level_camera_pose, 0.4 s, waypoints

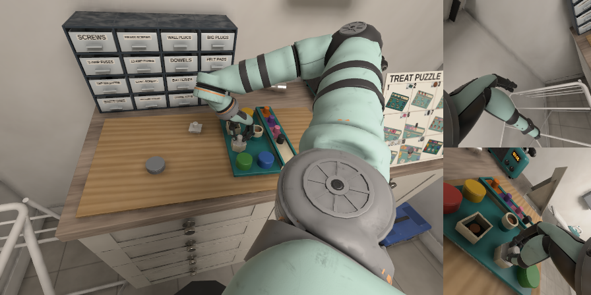R 89 422 460, 1 100 -1, 99 0 13, 12, tips 13 26 105, 20 49 105, 5 51 105. L -469 121 32, 0 100 0, 78 0 -62, 81, tips 13 10 103, 18 -89 104, 3 -90 105. Base. Head -52 42. Camera 490, 5 71 70, 100 -8 0
R522606365501600499599500513012t500500500i500500500m500500500 L383530258500600500578500438081t500500500i500500500m500500500 B500500500 E500500

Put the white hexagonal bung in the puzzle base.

R522606365501600499599500513020t500495500i500506500m500506500 E501500
